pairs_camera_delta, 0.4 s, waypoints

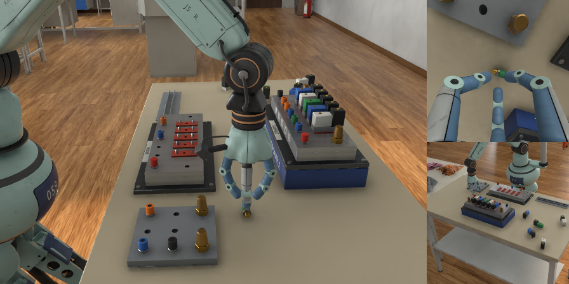R 65 104 749, 2 91 42, 11 -42 90, 25, tips 0 -21 145, 18 10 145, -18 10 145. Base. Camera 1294, -2 -90 -44

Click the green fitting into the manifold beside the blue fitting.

position x=-1 y=-4 z=+4 rotation rx=-33.5 ry=-3.8 rz=-0.2 grip=+4 thumb thumb_x=+0 thumb_y=-2 thumb_z=+1 index index_x=+2 index_y=+1 index_z=+1 middle middle_x=-2 middle_y=+1 middle_z=+1
